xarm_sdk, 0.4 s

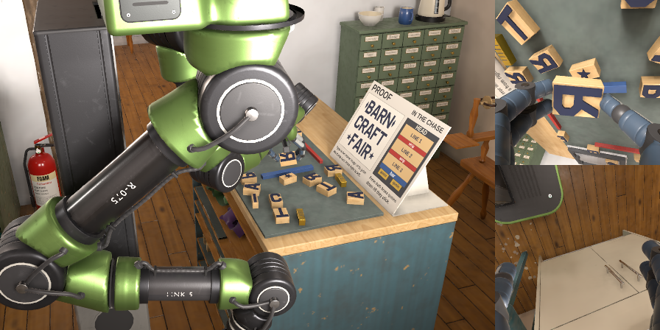R 108 -225 96, 27 -3 -96, 96 -11 27, 126, tips 0 -75 146, 12 74 147, -12 74 147. L 449 546 126, 31 32 -90, -93 32 -21, 45, tips 0 31 145, 12 -31 147, -12 -31 147. Base. Camera -107 -836 876, 26 85 -47, 95 -30 -1
right.set_servo_cartesian([107.9, -225.3, 96.0, 164.3, 0.0, 83.3])
right.set_gripper_position(850)
right.move_thumb(0.0, -74.9, 145.6)
right.move_index(11.5, 73.7, 146.7)
right.move_middle(-11.5, 73.7, 146.7)
left.set_servo_cartesian([448.8, 545.5, 126.2, -167.1, 22.9, -103.7])
left.set_gripper_position(304)
left.move_thumb(0.0, 30.8, 145.2)
left.move_index(11.5, -31.5, 146.6)
left.move_middle(-11.5, -31.4, 146.6)
base.move(0.0, 0.0, 0.0)

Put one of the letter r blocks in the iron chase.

right.set_servo_cartesian([107.9, -225.2, 96.0, 164.3, -0.1, 83.3])
right.move_index(11.5, 73.6, 146.8)
right.move_middle(-11.5, 73.6, 146.8)
left.set_servo_cartesian([447.2, 583.5, 137.0, -143.3, 13.2, -57.3])
left.set_gripper_position(204)
left.move_thumb(0.0, 20.0, 143.2)
left.move_index(11.5, -21.7, 144.7)
left.move_middle(-11.5, -21.7, 144.7)
